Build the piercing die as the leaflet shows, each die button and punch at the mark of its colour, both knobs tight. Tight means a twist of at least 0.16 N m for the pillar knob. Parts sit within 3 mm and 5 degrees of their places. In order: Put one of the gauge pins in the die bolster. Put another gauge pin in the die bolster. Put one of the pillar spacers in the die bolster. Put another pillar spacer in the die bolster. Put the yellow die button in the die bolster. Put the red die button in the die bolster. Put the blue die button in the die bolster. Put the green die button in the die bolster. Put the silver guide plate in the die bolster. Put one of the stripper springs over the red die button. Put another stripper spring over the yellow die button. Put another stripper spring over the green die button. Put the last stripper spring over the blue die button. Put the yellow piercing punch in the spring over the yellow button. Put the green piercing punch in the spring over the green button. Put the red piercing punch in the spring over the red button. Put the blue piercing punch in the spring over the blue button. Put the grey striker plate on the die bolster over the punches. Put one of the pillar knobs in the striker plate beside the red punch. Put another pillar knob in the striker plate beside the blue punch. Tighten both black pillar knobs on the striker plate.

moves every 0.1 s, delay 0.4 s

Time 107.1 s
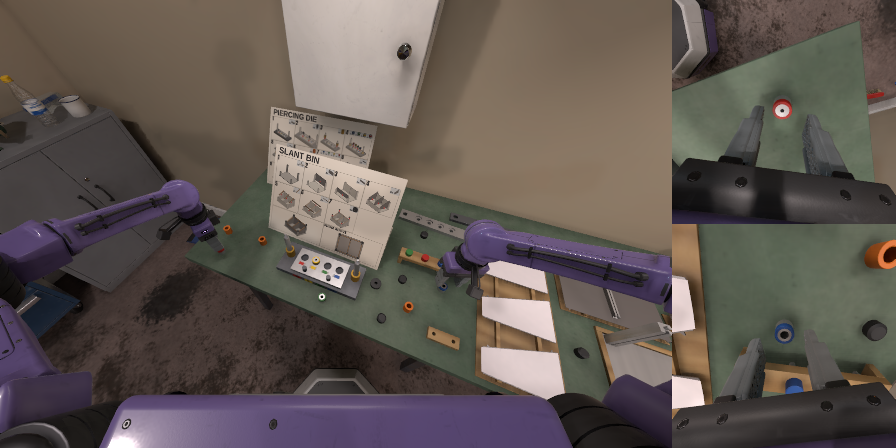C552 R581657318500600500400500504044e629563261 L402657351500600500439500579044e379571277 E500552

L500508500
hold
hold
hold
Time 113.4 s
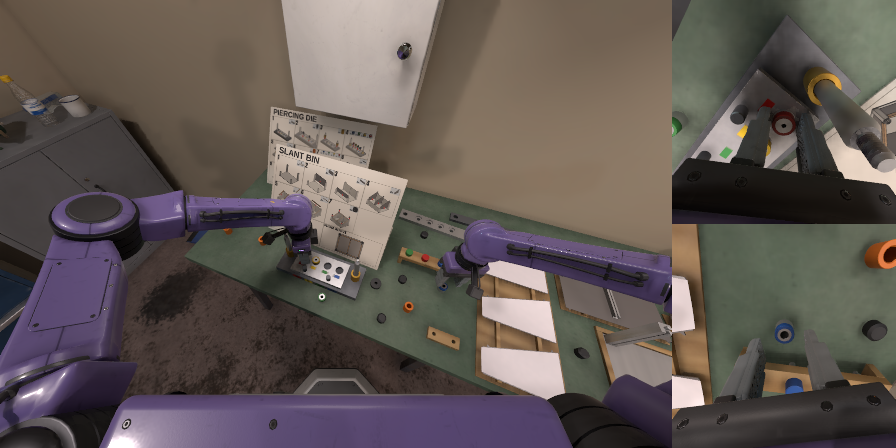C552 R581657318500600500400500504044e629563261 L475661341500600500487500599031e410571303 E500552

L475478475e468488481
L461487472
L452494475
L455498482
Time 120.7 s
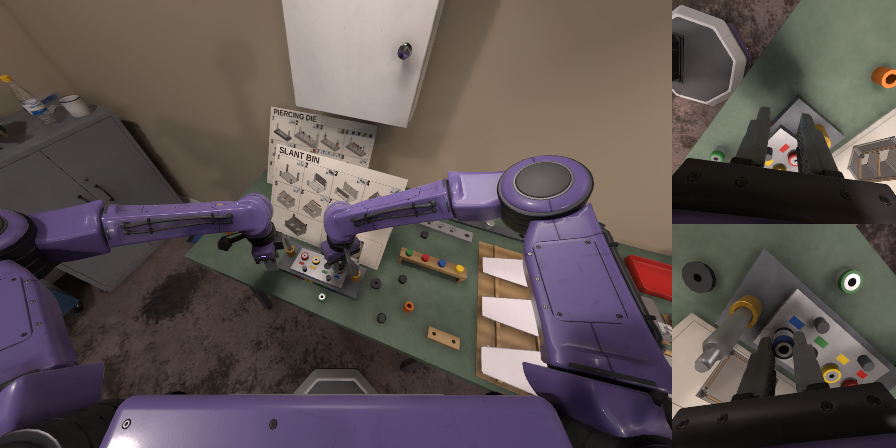C552 R503655330500600499411500454023e572558306 L455649329500600500487500599031e389565288 E500552

R500505500
hold
hold
R500502500500500500515
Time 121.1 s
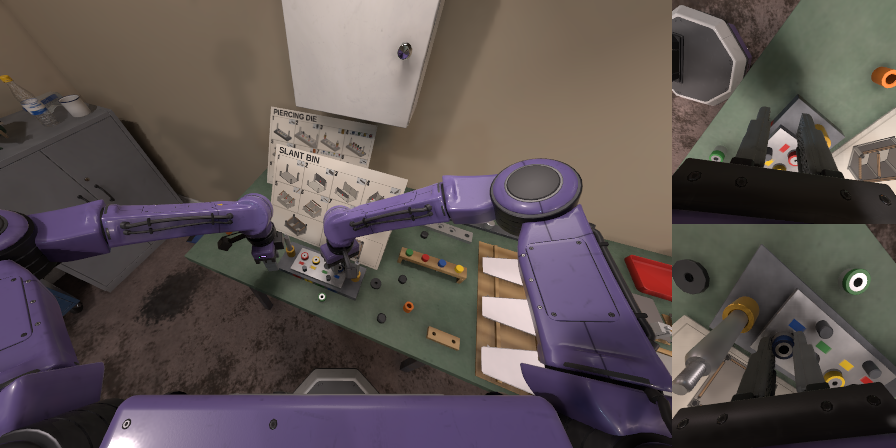C552 R503659330500600500411500454023e570560307 L455649329500600500487500599031e389565288 E500552

R500502500500500500508
R500501500
hold
R500497500
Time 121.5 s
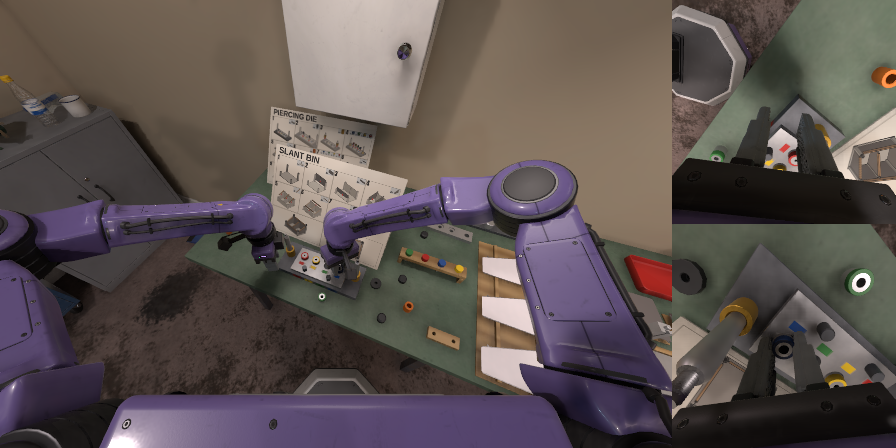C552 R503660330500600500411500454023e570560307 L455649329500600500487500599031e389565288 E500552

R500492500
R499484499e504492498
R498475496500501500504e506486496
R493473488500503500510e501484496
R486479475500506500500e493482496
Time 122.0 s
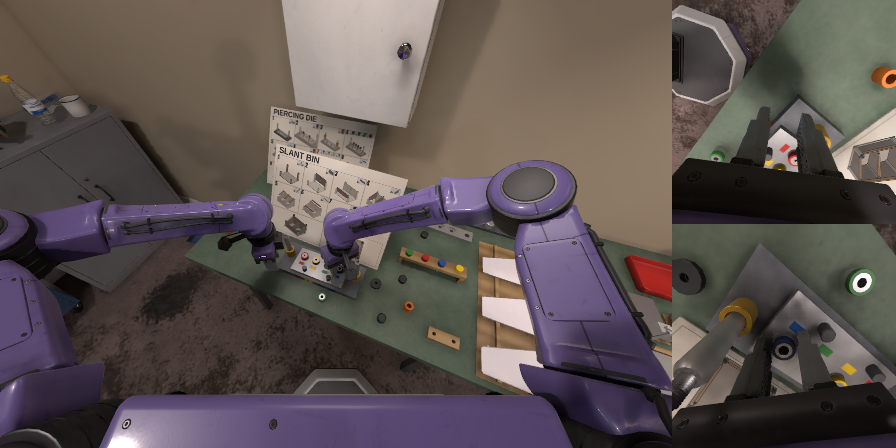C552 R503661330500600500411500454031e570560307 L455649329500600500487500599031e389565288 E500552

R479493463500509499503e482484497
R473508456500511500500e471491499
R473517459499510500500e468499501
R477518469500508500500e472503501 L500500500
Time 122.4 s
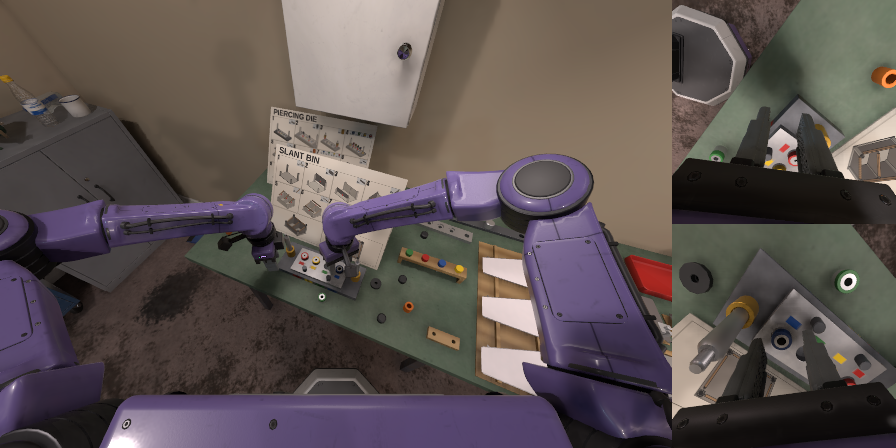C552 R502654329500600500411500455041e571556306 L455649329500600500487500599031e389565288 E500552

R485513480500505500500
hold
hold
hold
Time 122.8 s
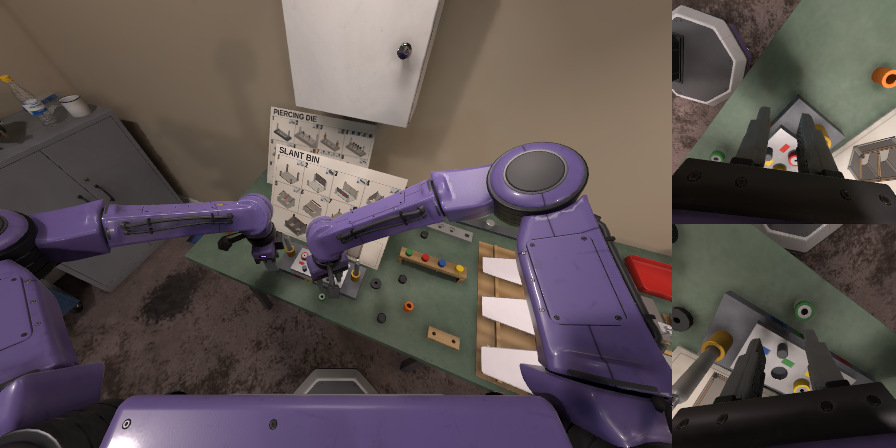C552 R494654316500600500406500465044e563552305 L455649329500600500487500599031e389565288 E500552

hold
hold
R500504500499500500496
R500508499499500500493
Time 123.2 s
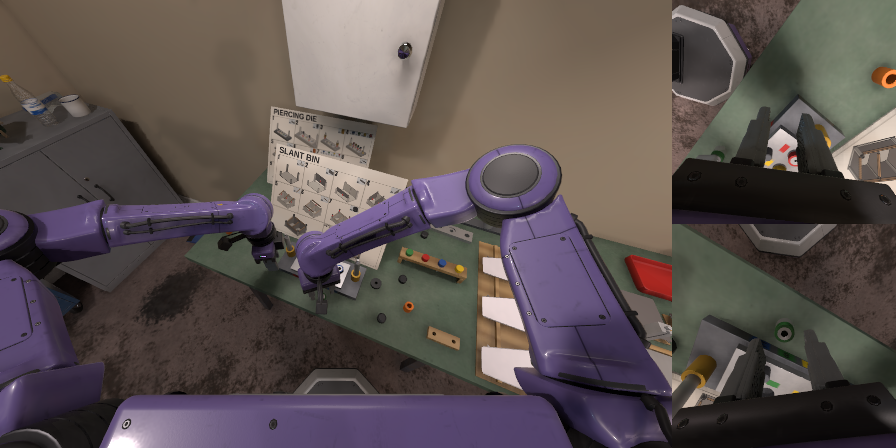C552 R490657311501600500405501469044e558553305 L455649329500600500487500599031e389565288 E500552

R500515498
R500519498
R500518499
R500514500
